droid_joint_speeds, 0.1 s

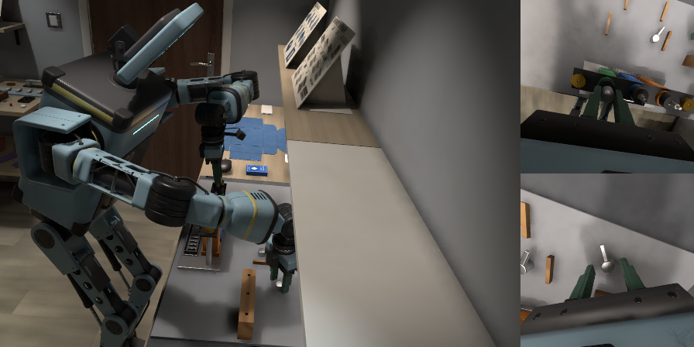R joints 112 20 -111 58 -80 71 -6, 629 -188 34, 0 0 -100, 68 -73 0, 46. L joints 124 20 -91 122 92 -90 -68, 374 38 201, 14 3 -99, 20 -98 0, 23. Torso joints 430. Base. Camera 692 -1065 831, -15 87 -47, 97 21 8

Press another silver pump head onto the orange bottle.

[-0.05, -0.04, 0.01, -0.10, 0.00, -0.02, -0.05, 0.58, -0.02, 0.00, -0.02, 0.00, -0.02, 0.01, 0.00, 1.00, -0.001, 0.000, 0.000, 0.00]
